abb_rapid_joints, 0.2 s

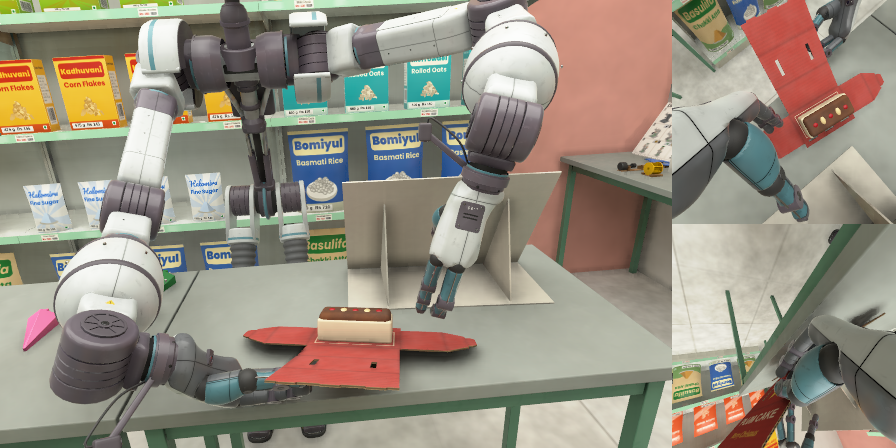R joints 69 2 -27 42 -95 92 -48, 824 128 70, 11 99 3, -64 9 -76, 3, tips 21 46 153, 30 70 154, 6 70 154. L joints 122 55 -124 85 115 -64 7, 671 362 150, -64 -7 -77, -74 32 59, 119, tips 21 14 152, 30 -130 154, 6 -130 154. Torso joints 500. Base. Camera 1286 173 463, -94 4 -34, 7 100 -6
T_ROB_R: MoveAbsJ [69.1,2.0,-26.9,42.4,-94.6,92.0,-47.5], vmax, fine, tool0;
T_ROB_R: g_MoveTo 3.4;
T_ROB_R: Set_thumb [21.1,46.3,153.0];
T_ROB_R: Set_index [29.7,70.2,154.4];
T_ROB_R: Set_middle [6.1,69.8,154.5];
T_ROB_L: MoveAbsJ [122.2,54.9,-123.6,85.5,115.4,-64.5,7.5], vmax, fine, tool0;
T_ROB_L: g_MoveTo 119.0;
T_ROB_L: Set_thumb [21.4,13.5,151.9];
T_ROB_L: Set_index [29.9,-129.6,153.6];
T_ROB_L: Set_middle [5.8,-130.1,154.5];
Set_torso [500.0];
Set_base [0.0,0.0,0.0];

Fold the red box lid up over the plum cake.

T_ROB_R: MoveAbsJ [69.1,2.0,-26.9,42.5,-94.5,92.0,-47.5], vmax, fine, tool0;
T_ROB_R: g_MoveTo 3.1;
T_ROB_R: Set_thumb [21.0,46.3,153.0];
T_ROB_R: Set_index [29.7,70.4,154.4];
T_ROB_R: Set_middle [6.1,69.7,154.4];
T_ROB_L: MoveAbsJ [118.5,55.2,-121.1,85.2,113.4,-63.4,7.8], vmax, fine, tool0;
Set_base [-0.2,0.1,0.0];
